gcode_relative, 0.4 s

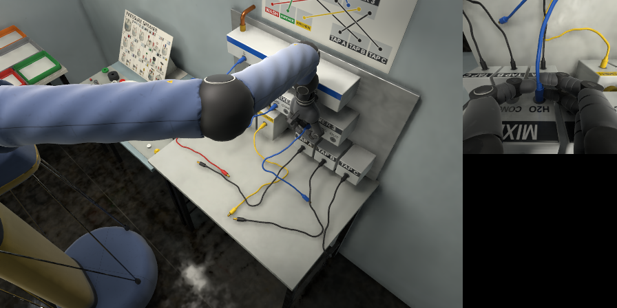R 931 -496 1015, 14 -1 -99, -2 100 -1, 6, tips 0 -17 158, 15 8 159, -15 15 160. Base. Camera 255 -969 1961, 35 49 -80, 76 -64 -6

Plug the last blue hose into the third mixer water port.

G91 G1 X2.2 Y0.1 Z0.0 A0.0 B0.0 C0.0 S0.0
